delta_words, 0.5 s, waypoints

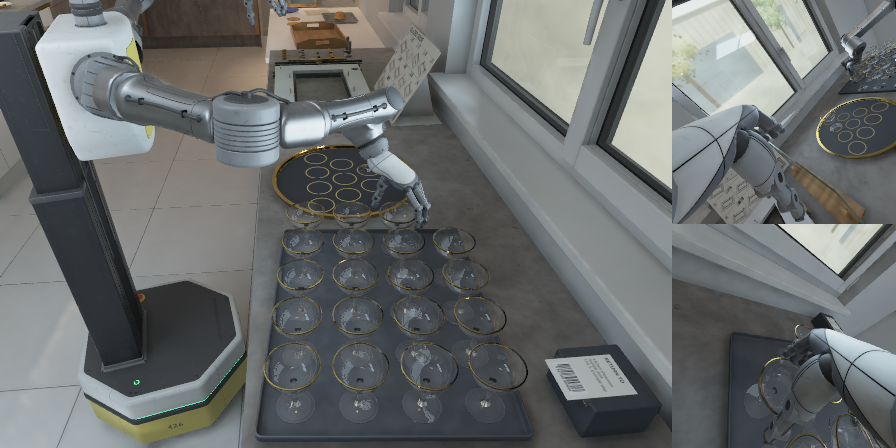R 146 594 886, 0 100 0, 81 0 -58, 104, tips 9 -10 133, 25 112 135, 7 112 135, -11 113 131. L -226 319 1594, 28 95 -12, -87 31 38, 104, tips 9 10 133, 25 -112 135, 6 -113 135, -11 -113 131. Base. Camera 704, 0 58 81, 100 0 0

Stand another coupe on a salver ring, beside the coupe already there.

R up 1 away 1 close 11t501508501i500492501m499495500r500495500 L right 0i500500500m500500500 B500500500
